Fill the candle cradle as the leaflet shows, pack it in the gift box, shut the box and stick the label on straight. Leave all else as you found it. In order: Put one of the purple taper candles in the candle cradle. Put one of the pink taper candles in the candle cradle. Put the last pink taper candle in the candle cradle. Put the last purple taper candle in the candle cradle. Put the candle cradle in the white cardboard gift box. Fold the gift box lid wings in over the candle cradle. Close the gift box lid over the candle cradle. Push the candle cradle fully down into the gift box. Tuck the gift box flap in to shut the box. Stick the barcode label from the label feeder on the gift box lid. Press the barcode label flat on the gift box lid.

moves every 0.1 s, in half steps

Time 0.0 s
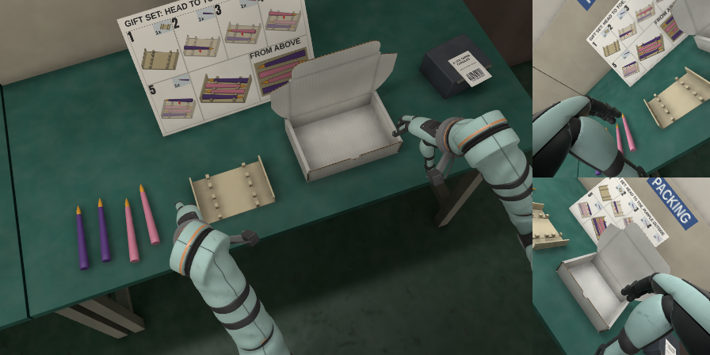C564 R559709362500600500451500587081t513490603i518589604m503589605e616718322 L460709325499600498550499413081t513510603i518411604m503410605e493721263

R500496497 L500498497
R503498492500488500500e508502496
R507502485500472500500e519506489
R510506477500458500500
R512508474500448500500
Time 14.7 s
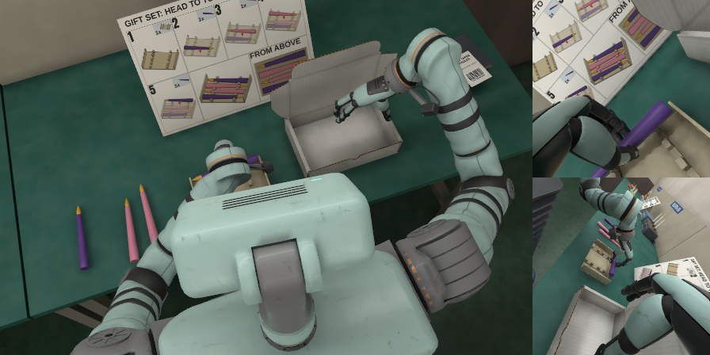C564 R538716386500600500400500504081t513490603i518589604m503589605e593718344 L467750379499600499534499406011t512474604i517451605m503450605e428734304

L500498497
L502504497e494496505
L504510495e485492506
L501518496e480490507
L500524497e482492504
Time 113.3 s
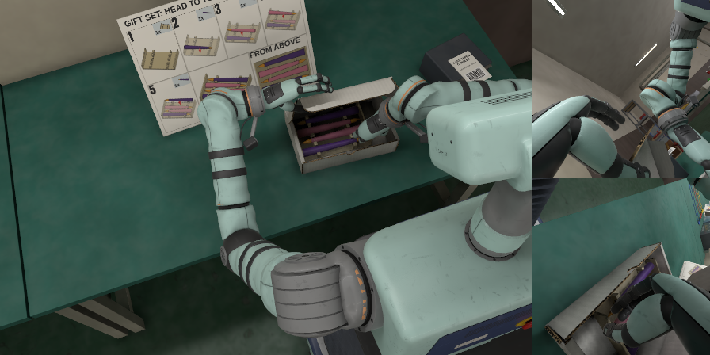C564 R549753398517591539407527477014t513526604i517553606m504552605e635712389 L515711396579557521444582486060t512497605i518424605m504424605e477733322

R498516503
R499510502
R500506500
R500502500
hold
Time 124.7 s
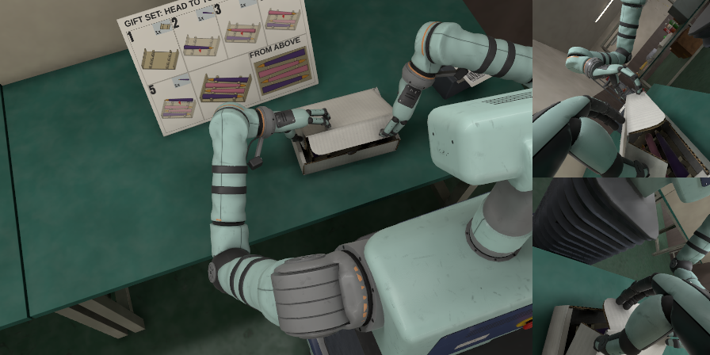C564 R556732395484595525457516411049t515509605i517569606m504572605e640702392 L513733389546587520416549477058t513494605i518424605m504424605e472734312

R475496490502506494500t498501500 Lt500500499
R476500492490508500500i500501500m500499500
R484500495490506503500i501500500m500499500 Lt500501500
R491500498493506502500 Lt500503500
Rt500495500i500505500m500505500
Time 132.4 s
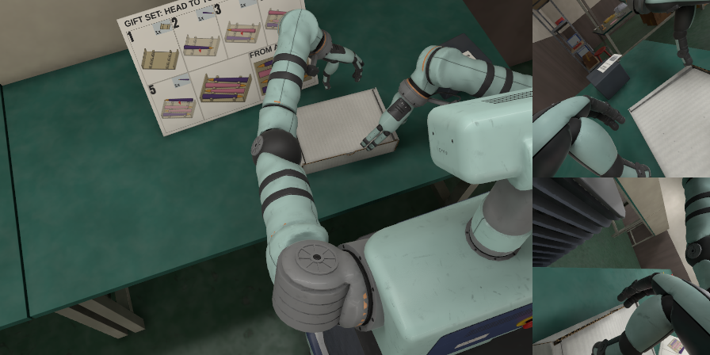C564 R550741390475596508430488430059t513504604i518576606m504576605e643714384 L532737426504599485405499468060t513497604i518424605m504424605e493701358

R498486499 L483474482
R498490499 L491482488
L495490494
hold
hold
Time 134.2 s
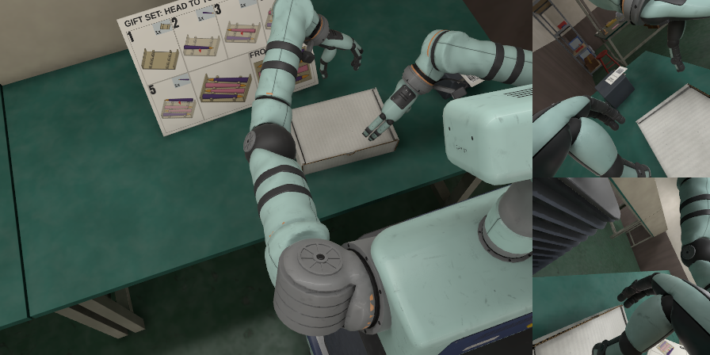C564 R549728390475596508430488430060t513503604i518576606m504576605e645696387 L530722424505599486405500468060t513497604i518424605m504424605e492689355

R500458500e498446499 L500460497e523440500
R499466502e496450495 L500468497e526442500
R498482499e496466495 L500484497500500500500e523456500
R500496497e496488499 Le513480503
R500500497 L498498496500500500500
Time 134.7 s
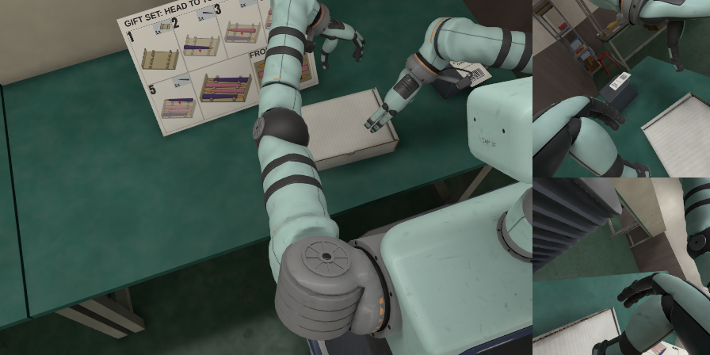C564 R549722390475596508430487430060t513503604i518576606m504576605e645685386 L530716424505599485405500468060t513497604i518424605m504424605e497678355

hold
L498494499
Rt500501500i500501500m500499500 Lt499498500i500501500
R516498502498510503500t500506500i500496500m500494500 L497498490t499493500i500505500m500505500
R543502510497526510500t500512500i500490500m500488500 L489500484503500500500
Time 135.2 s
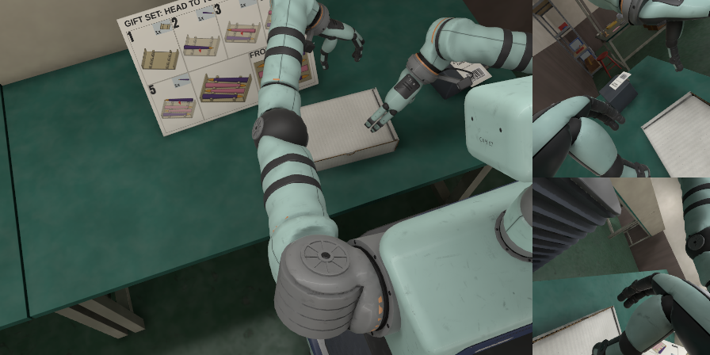C564 R551722391474596508428486432058t513504604i518575606m504574605e647686385 L530716424505599485405500469057t513495604i518426605m504425605e497679355

R561504516496538515500t500512500m500488500 L483502479504500498500t500494500i500505500m500505500
R571504522497546518500t500511500i500490500m500488500 L481504475504502498500t500495500i500505500m500505500
R573504526497550518500t500505500i500495500m500495500 L481506475505502496500t500496500i500505500m500505500
R573504526495550519500i500494500m500496500 L479506479507502498500t500496500i500505500m500505500
R572504525495550519500t500503500i500495500 L477506480507502498500t500496500i500505500m500505500
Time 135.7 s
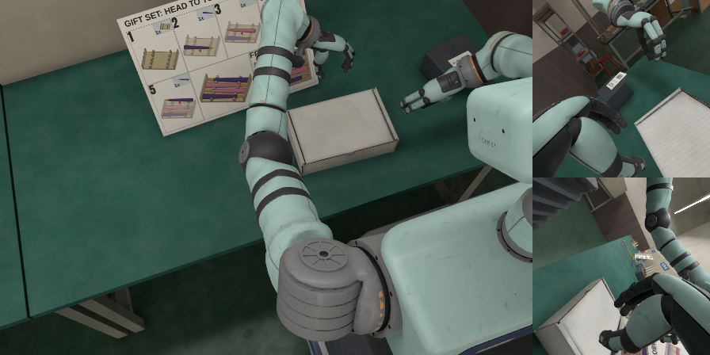C564 R569724398464592517410470469032t513517605i518563606m504560605e671688368 L525718419506599491405503470041t513487604i518434605m504433606e490688349

R573506523495550519500i500496499 L477504477504502498500i500505500m500505500
R574508522495552519500t500508498i500494498m500497499 L478504476504502498500t500496500i500505500m500505500
R576510523497552518500t500501500i500498500m500499500 L480504477505502496500i500505500m500505500
R575508520498552519500i500501500 L480506477505502496500t500497500i500505500m500505500
R575506520497552520500i500502501 L477508477505500496500t500497500i500505500m500505500
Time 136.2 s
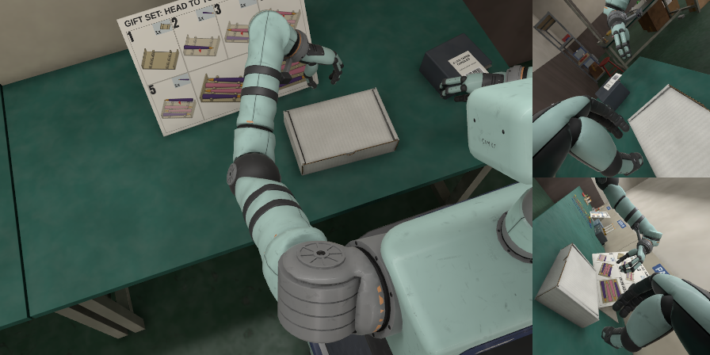C564 R590726406460586532413454515024t513521604i518557605m504558605e686686347 L520721413508600496404507472029t513482604i518441605m504440606e484695342

R577506521495552519500m500501500e520516422 L477506477504500498500t500497500i500505500m500506500
R577504521495552519500e503542411 L480504480504502498500t500496500i500505500m500506500
R579504523495552519500e486564401 L480506480505502496500t500496500i500505500m500506500
R580506521497552518500e464580396 L480508477507502498500t500496500i500505500m500506500
R576516523498550519500e447586409 L478508476506502499500t500496500i500505500m500506500
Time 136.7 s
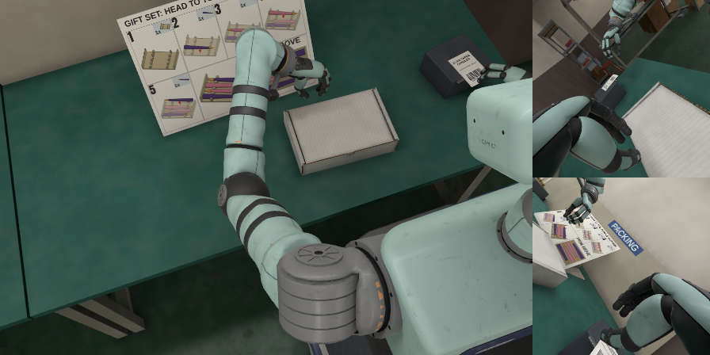C564 R612728413463581546439442554026t513520605i518559606m504559605e686696323 L514723408510599501404510473016t513478604i518448605m504449606e480700335

R566526528501548518500e434584432 L475506476504502498500t500496500i500505500m500506500
R544532529503536515500e442564463 L479506479505502496500t500496500i500505500m500506500
R513536523505518509500 L482506484t500496500i500506500m500506499
R495530516506506505500 L489502489503500500500t500496500i500506499
R493518510 L492500491t500496500i500504499
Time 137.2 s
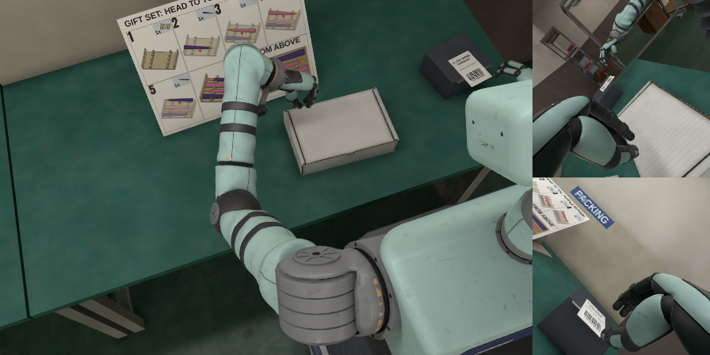C564 R621736420466575557462434565026t513520605i518559606m504559605e677708315 L510726403512599505404513474003t513472604i518456606m504458605e476704330

R496508505502500501500 L495498494t500495500
Lt500495500
Lt500495500
Lt500495500
Lt500497499i499501500
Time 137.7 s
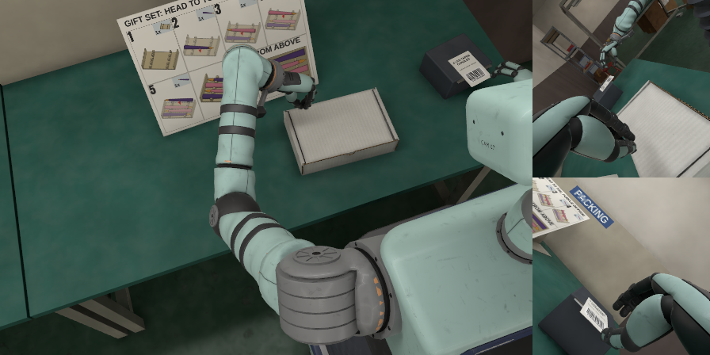C564 R621737421466575557462433564026t513520605i518559606m504559605e677708317 L509726402512599505404513474000t513467605i518457605m504458605e476705329

R494506501509500505500 Lt501493497i499505498m500502499
R491522505520502510500 Lt501488495i499509497m500504498
R493534510527504514500 Lt501487495i499510496
R491536511531506516500 Lm500504498
R485524516525504514500
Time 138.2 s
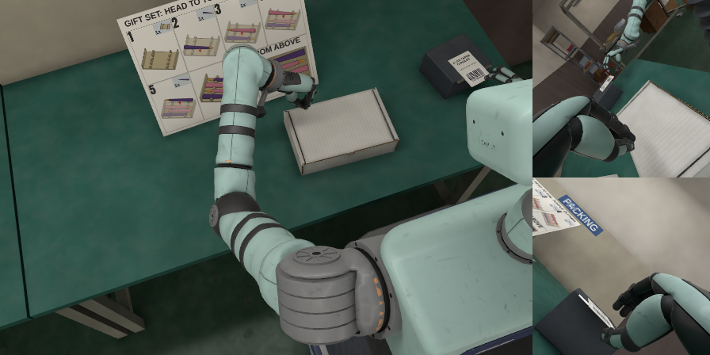C564 R619744424461559571472419551026t513520605i518558606m504559605e679705325 L509726403512599505404513474000t512464604i518459605m504460604e476705329

R479510524514500508500
R482500524
R488496519
R493496512
R495498506
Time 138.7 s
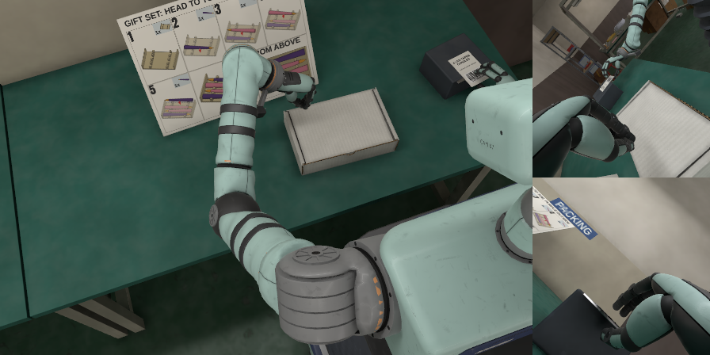C564 R615745430459553574475415546026t513520605i518558606m504559605e675709332 L509726403512599505404513475000t512464604i518459605m503460604e476705329

hold
R498496499
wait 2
Rt500504500i500496500m500497500
Rt500506500i500494500m500495500
Ri500494500
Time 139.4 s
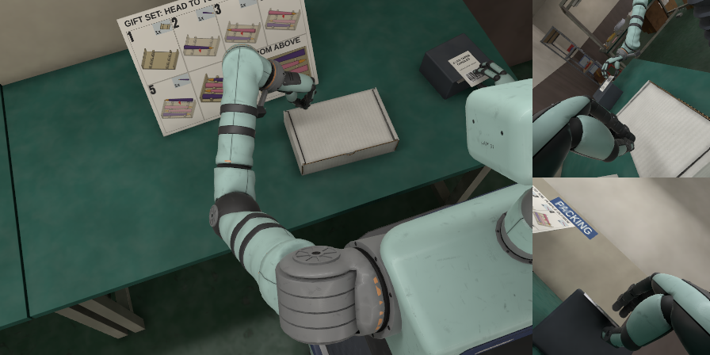C564 R614745431459553574475415546021t513523605i518556606m504557605e674709332 L509726402512599505404513474000t512464604i518459605m503460604e476705329

Rt500505500i500494500m500495500
Rt500505500i500494500m500495500
Rt500505500i500494500m500495500
Rt500505500i500494500m500495500
Rt500505500i500493500m500495500
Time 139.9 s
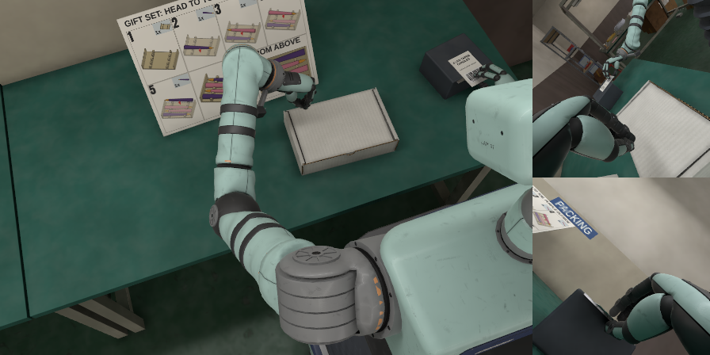C564 R614745431459553574475415546006t513530605i518547606m504549605e674709332 L509726402512599505404513474000t512464604i518459605m503460604e476705329

Rt500505500m500495500
Rt500502500i500498499m500495500
Rt500502499i500497499m500499500
Rt500507498i499493498m500499499
Rt501511496i499490497m500498498e503494510
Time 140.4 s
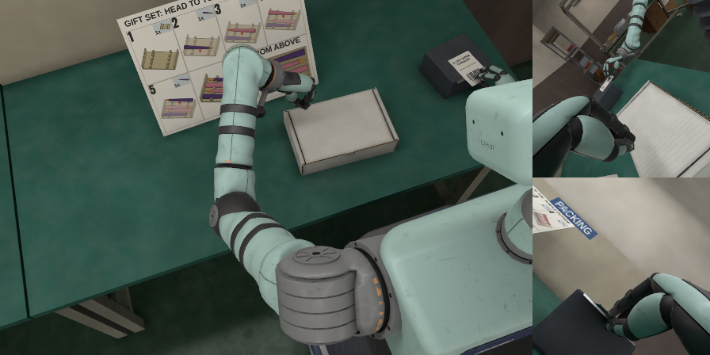C564 R614745431459553574475415546001t513532605i518545606m504546606e674709332 L509726402512599505404513474000t512464604i518459605m503460604e476705329

Rt501513495i499488496m500497498e512480524
Rm500496498e519468537
Re520462546
R498500499e517460551
Rt501510496e513458553
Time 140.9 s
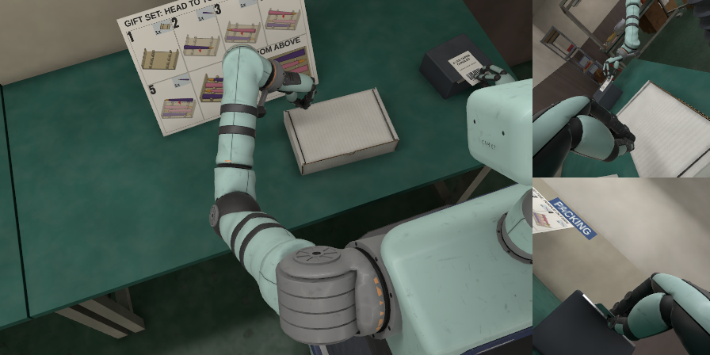C564 R614745431459552575475415546000t513534604i518544606m503545605e679700342 L509726402512599505404513474000t512464604i518459605m503460604e476704329

Re509458555
R502498494e508468536
R505492486e508484506
R509482479
R512474471
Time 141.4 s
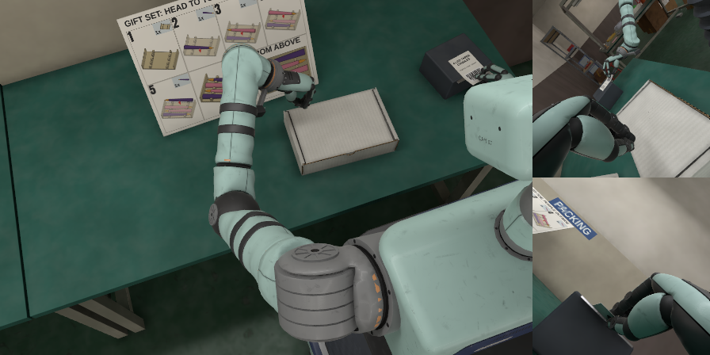C564 R615744430459553574475415547000t513534604i518543606m503545605e682693347 L509726403512599505404513474000t512464604i518459605m503460604e476704329

R514460473
R510450477
R500438480500502500500
R485426481498504499500
R467440480494504498500
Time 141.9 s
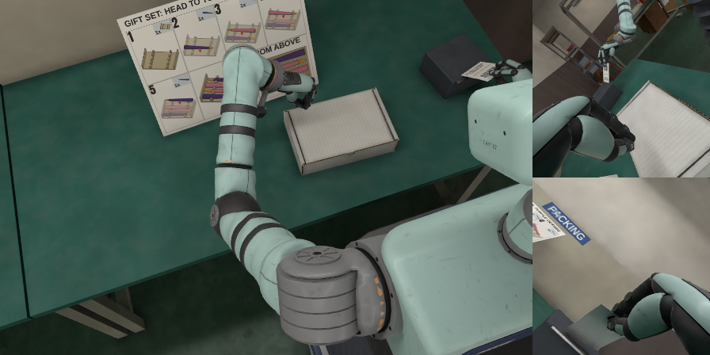C564 R616729423461554574475416548000t512534604i518541605m503545605e689682344 L509726403512599505404513474000t512464604i518459605m503460604e476704329

R455470480492506497500
R448486483491508495500e487522510
R444490485490508497500t503511496i499493497e481530515
R443492486490508497500e477534517
R441492485491510495500
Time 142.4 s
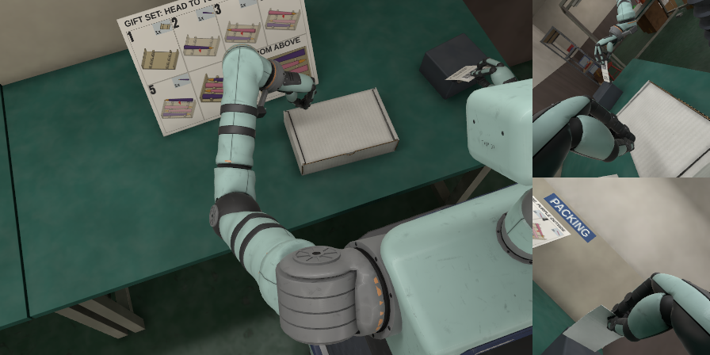C564 R603725419468562572476422557000t512534604i518540605m503545605e685688346 L509726402512599505404513475000t512464604i518459605m503460604e476704329

R441494485489510494500
R444494485488508496500
R443494482490506497500
R443492482492508497500
R441494482492508497500
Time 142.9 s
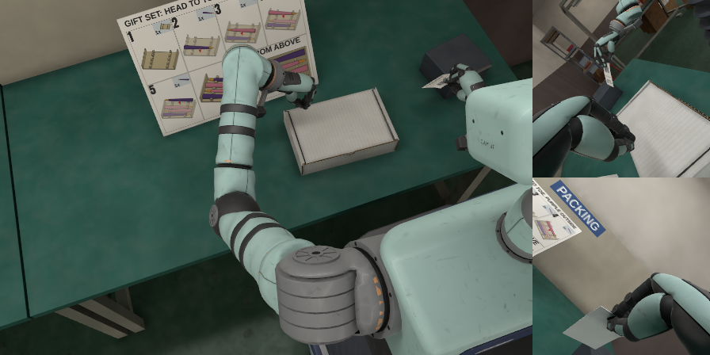C564 R587725414477570568479428567000t512533604i518540605m503545605e675700351 L509726402512599505404513475000t512464604i518459605m503460604e476704329

R441496485492508497500
R444498485495506496500
R445500483498504499500
R444502485502504501500
R444502485
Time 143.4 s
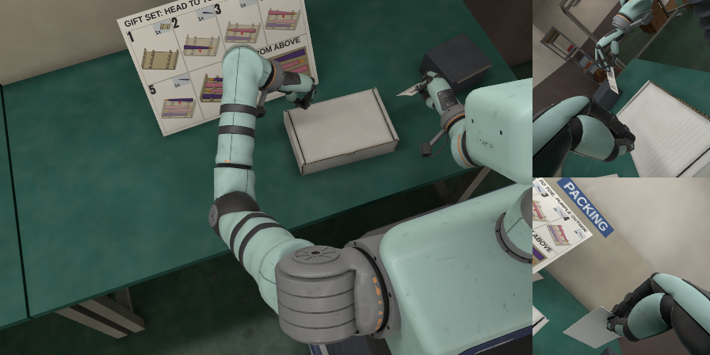C564 R572726410482572566482431570000t512533604i518540605m503545605e658713352 L509726402512599505404513475000t512464604i518459605m503460604e476704329

R447502484504502501500
R449506481509502502500
R451506482510500503500t504512496i499495498
R449506484510498503500
R448506485510500503500
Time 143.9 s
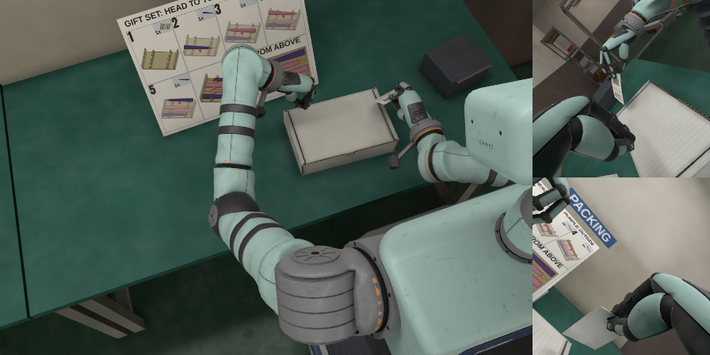C564 R557727406481567572483426565000t512533604i518540605m503545605e643721350 L509726402512599505404513474000t512464604i518459605m503460604e476704329

R448508483510500503500
R446508481512500504500
R443508482513498503500
R442506480512498501500
R439508478512500504500e442504500
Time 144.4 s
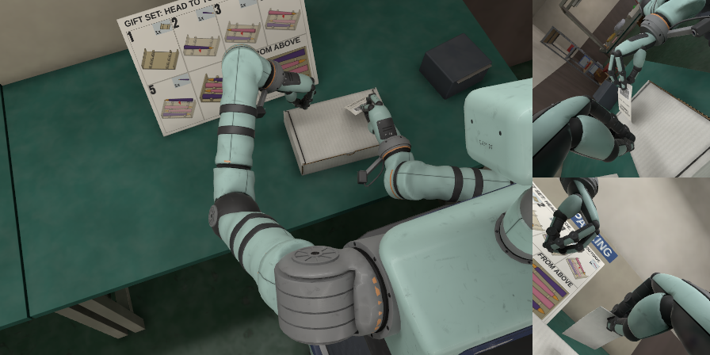C564 R541730402480558579485419556000t512533604i518540605m503545605e628725347 L509726402512599505404513474000t512464604i518459605m503460604e476704329

R448506483512500504500e450498509
R465502486509498502500t505513496m500496498
R482500491
hold
hold
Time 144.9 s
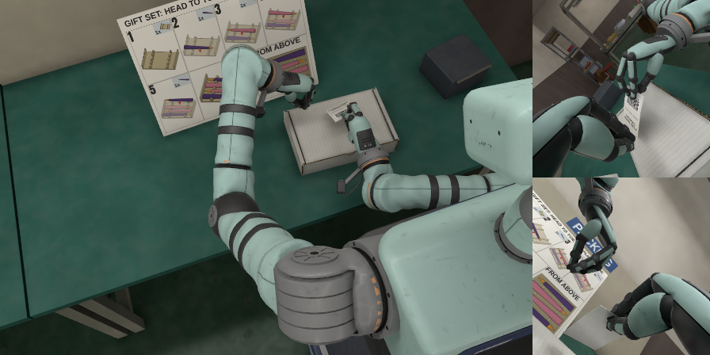C564 R532731399479552582487415551000t513534605i518541605m503545605e620725347 L509726402512599505404513475000t512464604i518459605m503460604e476704329

hold
hold
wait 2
R503498500
hold
hold
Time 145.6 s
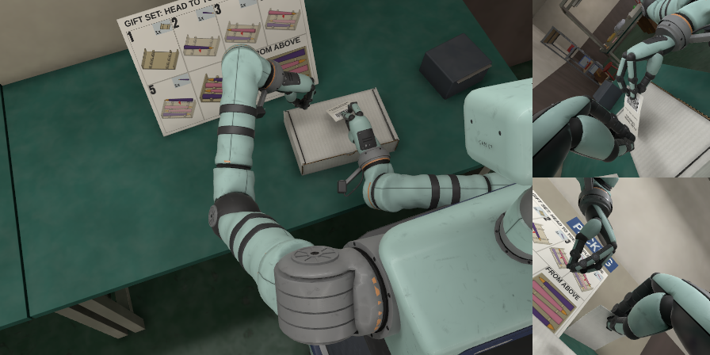C564 R533731399479553582487415551000t513534605i518541605m503545605e620725347 L509726402512599505404513475000t512464604i518459605m503460604e476704329

R501498498500502503500 L504500498
R499506502498506509500 L515510507500500503500
R498516503495510516500 L531520516500500507500
R498524506494512521500 L541526519497500510500
R496526505495512519500 L544532519496500512500e542500525
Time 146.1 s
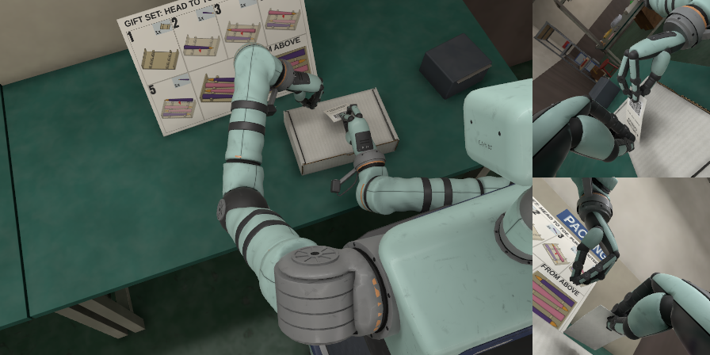C564 R532735400478553582499416554000t513534605i518541605m503545605e616725345 L514730406507600504404508474000t512464604i518459605m503460604e480704332

R500524497497508510500 L544534519497500513500e537496524
R503520490 L545532517499500512500e521488521
R504520485 L541532512e511488516
R504522485 L538532504500500503500e508494509
R503518487 L533532500e506496505
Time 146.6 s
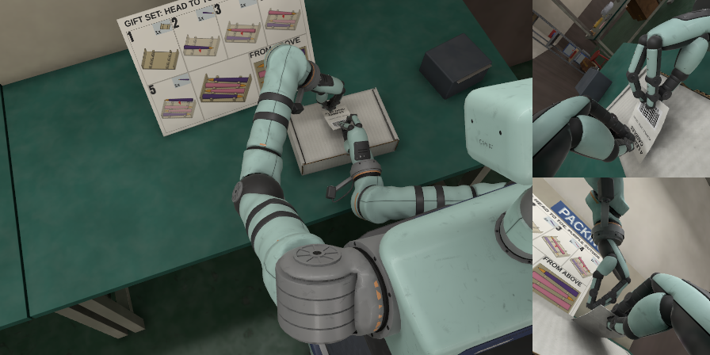C564 R532742398479553582505417555000t513534605i518541605m503544605e614726343 L525741410499600501403500475000t512464604i518459605m503460604e487702337

R503514490 L528528499e506496505
R502510494 L516522499e506498502
R501506496 L506514499
R500502497 L502508501
L502504501
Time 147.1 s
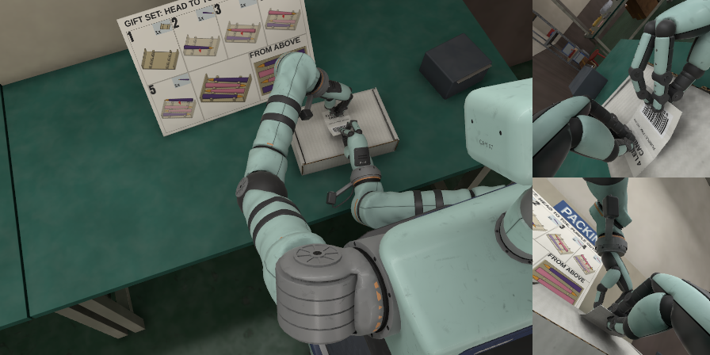C564 R532745397479553582505417555000t513534605i518541605m503544605e614726342 L529747410499600501403500475000t512464604i518459605m503460604e488702338

hold
hold
R502498501496500499500t503507498i499497499m500498499 L502502491
R502498504488500499500t499500500i500501500m500499500 L502502484
R504498505482500497500t500499500m500501500 L504502478
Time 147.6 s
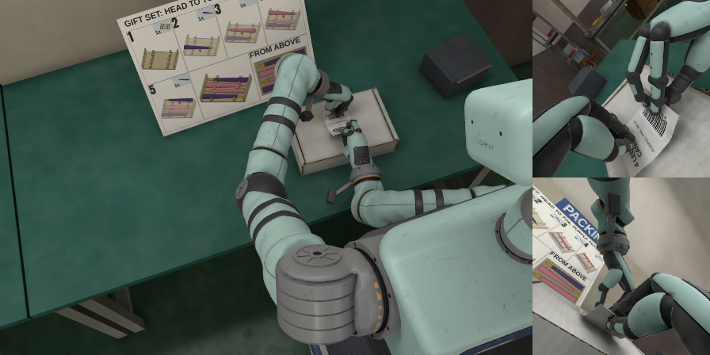C564 R532745397479556580504419558000t513533605i518541605m503545605e614726342 L529747409500600502403500475000t511463603i518459605m503460604e488703337

R505498504479500494500t500498500i500502501m500502500 L505504476
R502498504476500495500t500498500i500503501m500503500 L506506479
R500498503475500493500t500498499i500504501m500504500 L506506482
R502498501472500494500t499494499i500513501m500506500e496498505 L504508485
R503496500470500492500t499494499i500510500m500504500 L501508488
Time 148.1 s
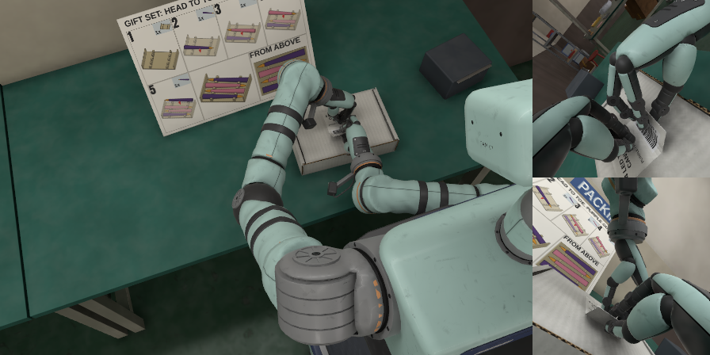C564 R533747398483575564500435576005t513529605i518544606m503549605e615726342 L531747405499600502403500474000t510463603i518459605m503460604e486705334

R501496498472500494500t499494500
R501496496475500493500i500502499
R502494491481500495500t499498500
R504494488487500497500m501500501
R503494487
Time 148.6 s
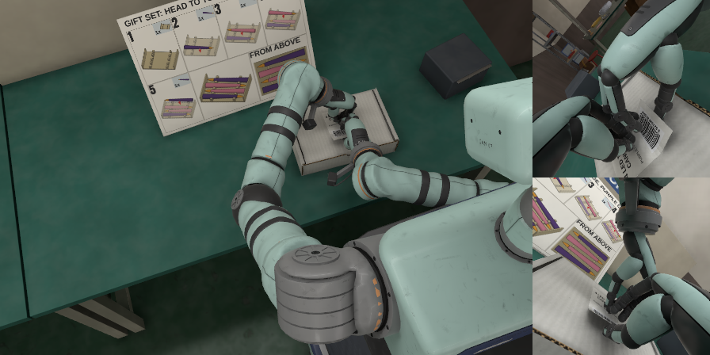C564 R533748397488587548497452588014t513525604i518551605m503551605e613726341 L531747405500600502403500475000t511463603i518459605m503460604e486706333

R503494487496500499500t499500500 L501508496
R503498490t500503500
R503498490
R504498488
R506496489
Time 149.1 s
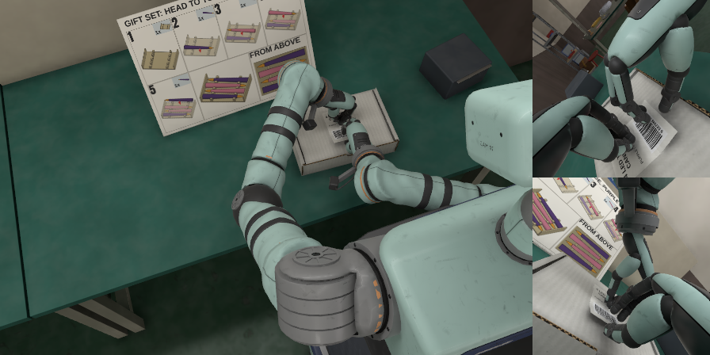C564 R534747393488588546496454588012t513527604i518551605m504551606e613727339 L531747405500600502403500475000t511463603i518459605m503460604e486706333

R505496491
R503496492
hold
R501498498
hold
hold
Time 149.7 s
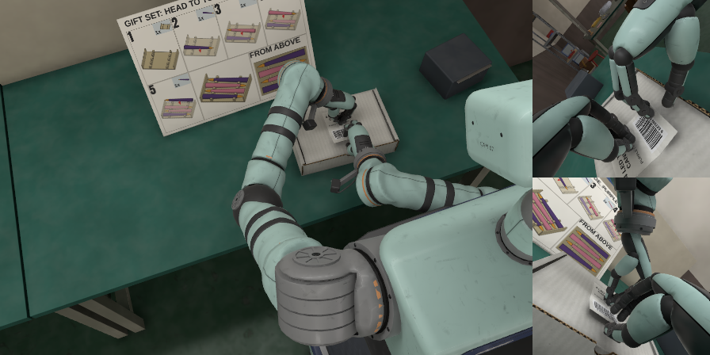C564 R534747392488588546496454588012t513527604i518551605m504551606e614727338 L531747405499600502403500475000t511463603i518459605m503460604e486706333

R517484498 L500506493
R536470500e530502503 L502504491
R550464503503496500500e551498519 L504502485
R561464509507492498500e569496522 L505502476
R571464512510486497500 L505502474
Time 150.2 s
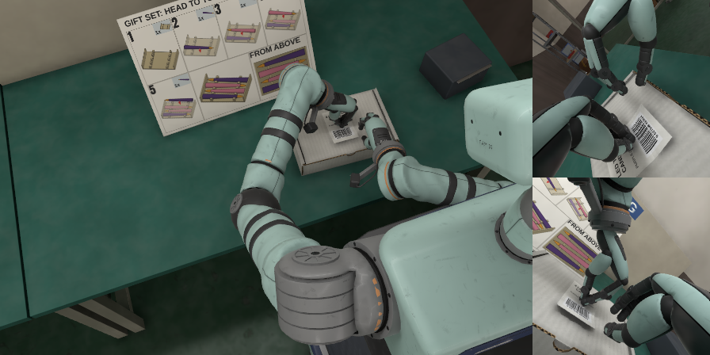C564 R545740393487587547493452587012t513527604i518551605m504551606e625727341 L531747402499600502403500475000t511463603i518459605m503460604e485707331

R578464517511482496500 L505502471500500500500
R578464520512482494500 L507502468
R574464522512482497500 L507502468
R564470519511482499500 L507502468
R553476516510486497500 L507502468
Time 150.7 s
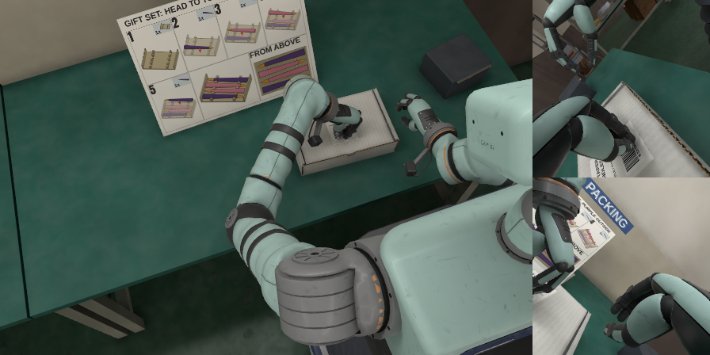C564 R565731399480582553477443579012t513527604i518551605m504551606e652718348 L533747394499600502403500474000t511463603i518459605m503460604e482711325

R538482509505492496500 L506500472
R522488504504496498500 L504500475
R509494502503498500500 L502490484
R503496500 L500480493
L498478499
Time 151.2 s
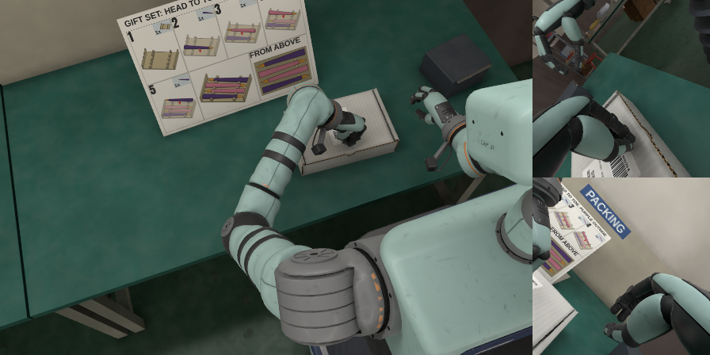C564 R570728401479581555472441576012t513527604i518551605m504551606e660713349 L535746390499600502403500474000t511463603i518459605m503460604e480712322

L498484499
hold
R500498497
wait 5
R498498499
hold
hold
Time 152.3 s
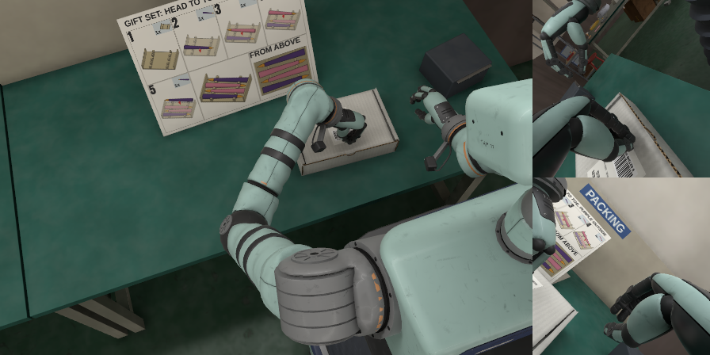C564 R570728401479581555472441576012t513527604i518551605m504551606e660713349 L535744390499600502403500475000t511463603i518459605m503460604e480711323

Rt500497500i500503500m500504499 L488470496t503490496i499507497m500503499
Rt500491500i500509500m500509499 L472446494t502498499i500499500m500496501
Rt500486500i500514500m500514500 L443442492t502514501i501484502m500484502
Rt500487500i500513500m500513500 L415450493t501525501i501474501m500477501e447474487
Rt500491500 L402454493t501524501i500478500m500478500e445472483
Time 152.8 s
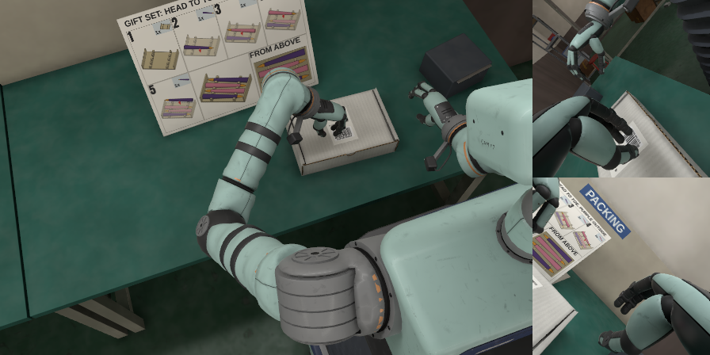C564 R570728401479581555472441576038t512514604i518565605m504565605e660713349 L520732388499600502403500474023t513478605i519442607m503443606e470706322

L402456490i499486499m500485499e445470480
L416462488
L430468489t500503500
L450476492
L471484495
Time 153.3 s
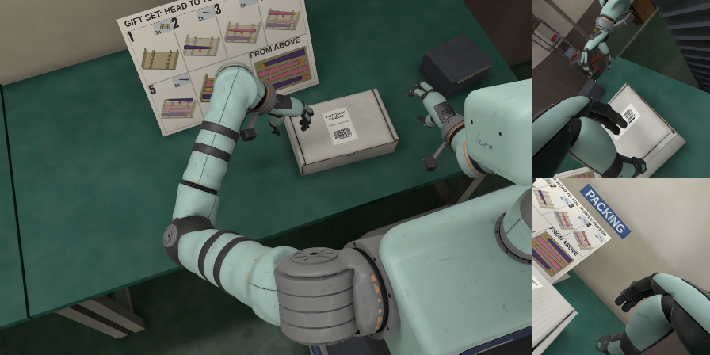C564 R570728401479581555472441576044t512511604i518567605m504567605e660713349 L501723386500600502403500474044t513489604i518433606m503432605e458699316

L487490497
hold
hold
hold
hold
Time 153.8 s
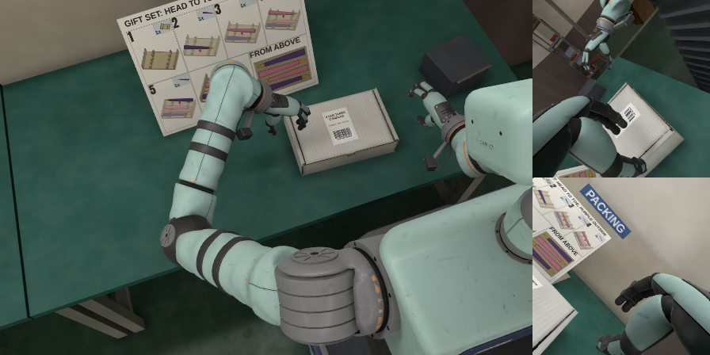C564 R570728401479581555472441576044t512511604i518567605m504567605e660713349 L500723386499600502403500475044t513489605i518433606m503432605e457698316

hold
hold
hold
hold
hold
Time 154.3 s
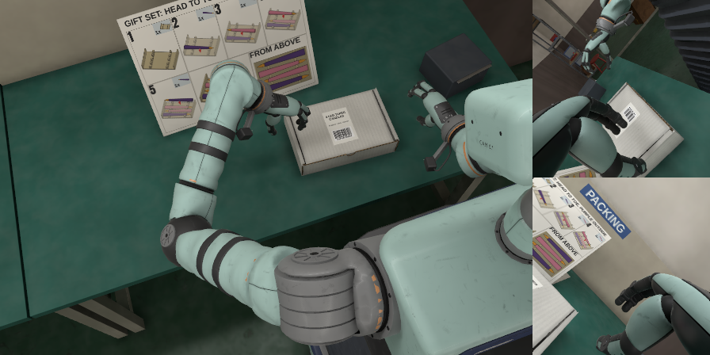C564 R570728401479581555472441576044t512511604i518567605m504567605e660713349 L500723386499600502403500475044t513489605i518433606m503432605e457698316

done
